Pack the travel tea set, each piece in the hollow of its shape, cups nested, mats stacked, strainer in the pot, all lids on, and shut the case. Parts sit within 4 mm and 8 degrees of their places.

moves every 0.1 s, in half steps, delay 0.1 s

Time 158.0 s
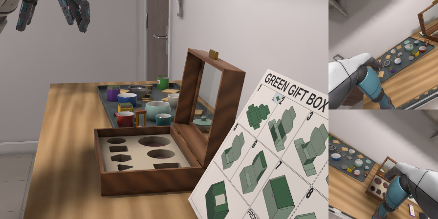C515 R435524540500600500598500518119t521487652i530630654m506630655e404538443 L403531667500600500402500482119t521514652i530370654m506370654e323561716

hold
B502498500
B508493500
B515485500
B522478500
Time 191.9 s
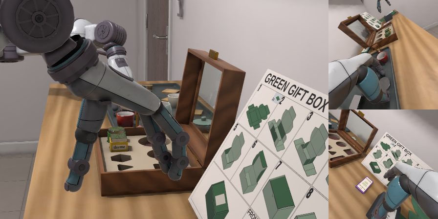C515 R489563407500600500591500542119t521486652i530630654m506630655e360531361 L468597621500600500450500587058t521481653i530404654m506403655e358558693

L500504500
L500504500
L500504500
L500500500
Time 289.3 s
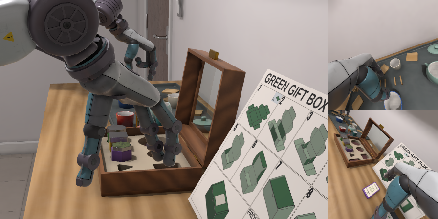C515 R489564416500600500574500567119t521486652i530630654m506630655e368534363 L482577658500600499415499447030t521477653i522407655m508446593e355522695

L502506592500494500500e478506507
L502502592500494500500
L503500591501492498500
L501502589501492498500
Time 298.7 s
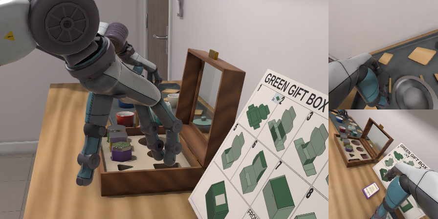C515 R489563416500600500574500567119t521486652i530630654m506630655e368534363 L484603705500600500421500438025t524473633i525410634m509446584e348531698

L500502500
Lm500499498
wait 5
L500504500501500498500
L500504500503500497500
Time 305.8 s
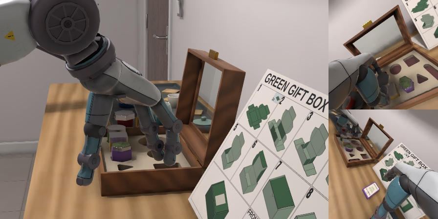C515 R489563416500600500574501567119t521486652i530630654m506630655e368533363 L478578526504600500403504477025t525473633i525411635m509445581e423511632

L497532446e521516455
L500546473
L501546493
L500534500
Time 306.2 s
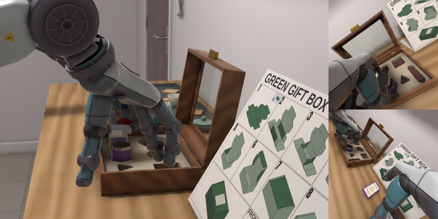C515 R489564416500600500574500567119t521486652i530630654m506630655e368534363 L478584513504600500402504479025t525473633i525411635m509445581e428514621

L499520502
hold
hold
hold
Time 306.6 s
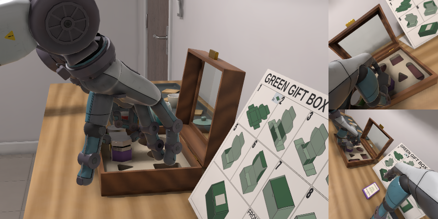C515 R489563417500600500574500567119t521486652i530630654m506630655e368534363 L478589513505600499402504479025t525473633i525411635m509445581e429518621

hold
L502502501500504506500
L503504500501506508500
L503502500499504507500
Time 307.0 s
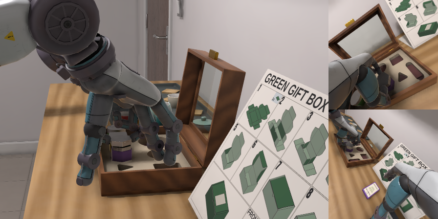C515 R489563416500600500574500567119t521486652i530630654m506630655e368534363 L478589513503600500402503480025t525473633i525411635m509445581e429518621

hold
L500502500
L500506500
L500508500
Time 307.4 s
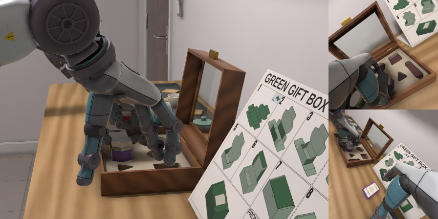C515 R489563416500600500574500567119t521486652i530630654m506630655e368534363 L478589513500600499402500482025t525473633i525411635m509445581e429518622

L500508500
L500508500
L500508500
hold
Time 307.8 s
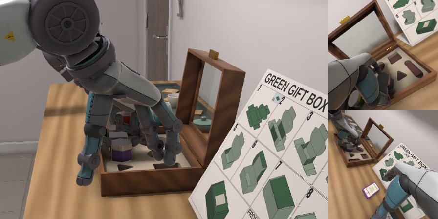C515 R489563416500600500574500567119t521486652i530630654m506630655e368534363 L478591513500600499402500482025t525473633i525411635m509445581e429520622

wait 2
L500500500t500498500i500502500
L500498500t500499500i500501500
Lt500501500i500499500
hold
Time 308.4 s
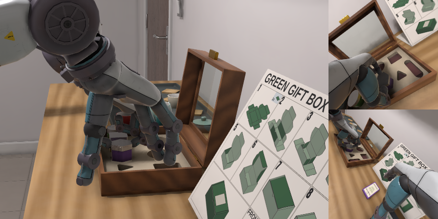C515 R489563416500600500574500567119t521486652i530630654m506630655e368534363 L478591513500600499402500482025t525473633i525410635m509445581e429520622

Lt500502500i500499500
Li500499500
Lt499504503i499496504
Lt500503503i499497504
Li499498502m500501504
L500494500t500501501m500500507
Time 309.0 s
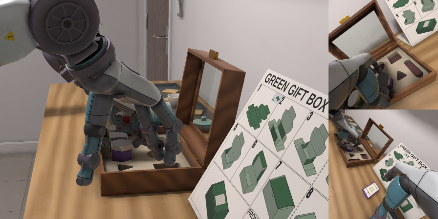C515 R489563416500600500574500567119t521486652i530630654m506630655e368534363 L478591513500600499402500482032t524477636i524406638m509445581e429520622

L500484500m500500508
L500478500m500500507
L500476500502500501500t499499499m500500505e498480499
L500482497t500496497i501504497
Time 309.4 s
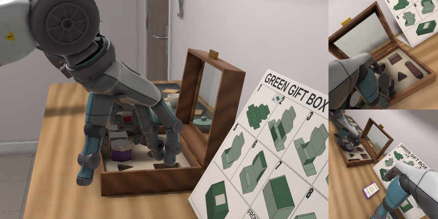C515 R489563416500600500574500567119t521486652i530630654m506630655e368534363 L478588513500600499402500482033t524478637i524406638m509445590e429519622

L501492493t500495497i501505497
hold
L503502497t500498499i500503500
L501504498i501505500
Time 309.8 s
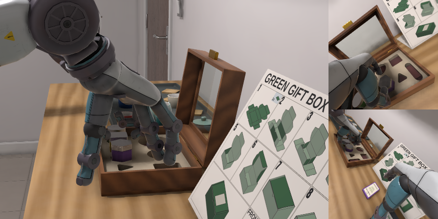C515 R489563416500600500574500567119t521486652i530630654m506630655e368535363 L478586512499600500402499482026t524474634i525410635m509445593e429516621

Lt500498500
L500502500t500495500i501505500
Li500505500
L502502501t500496500i500505500
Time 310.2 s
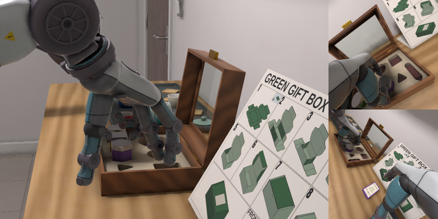C515 R489563416500600500574500567119t521486652i530630654m506630655e368535363 L478587512499600500402499482021t524471634i526415635m509445593e429517620

Lt500497500i500505500
L499502502t500497500i501505500
Lt500497500i501505500
Lt500497500i501505500
